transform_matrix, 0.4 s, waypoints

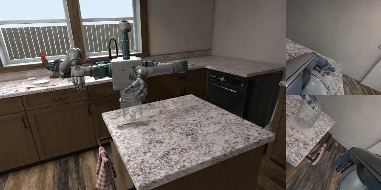R 431 -290 1090, -1 -1 -100, 97 26 -1, 60, tips 15 10 122, 21 85 123, 4 85 123, -13 85 119, -28 87 105. L 641 17 1088, 59 -69 -41, -76 -65 0, 87, tips 16 12 121, 21 -88 123, 4 -92 123, -12 -97 120, -28 -101 99. Camera 1553 8 1413, -94 7 -34, 9 99 -5
right matrix: -0.256 0.967 -0.006 0.431 0.967 0.256 -0.008 -0.290 -0.006 -0.007 -1.000 1.090; gripper: 0.060; thumb: 0.015 0.010 0.122; index: 0.021 0.085 0.123; middle: 0.004 0.085 0.123; ring: -0.013 0.085 0.119; little: -0.028 0.087 0.105
left matrix: 0.267 -0.763 0.589 0.641 -0.316 -0.646 -0.695 0.017 0.910 -0.001 -0.414 1.088; gripper: 0.087; thumb: 0.016 0.012 0.121; index: 0.021 -0.088 0.123; middle: 0.004 -0.092 0.123; ring: -0.012 -0.097 0.120; little: -0.028 -0.101 0.099

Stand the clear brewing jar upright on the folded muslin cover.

right matrix: -0.256 0.967 -0.006 0.431 0.967 0.256 -0.008 -0.290 -0.006 -0.008 -1.000 1.090; ring: -0.013 0.085 0.120; little: -0.028 0.086 0.105
left matrix: 0.267 -0.763 0.588 0.642 -0.316 -0.646 -0.695 0.016 0.910 0.000 -0.414 1.069; gripper: 0.072; thumb: 0.015 -0.016 0.123; index: 0.020 -0.064 0.122; middle: 0.005 -0.082 0.123; ring: -0.012 -0.094 0.120; little: -0.028 -0.100 0.100
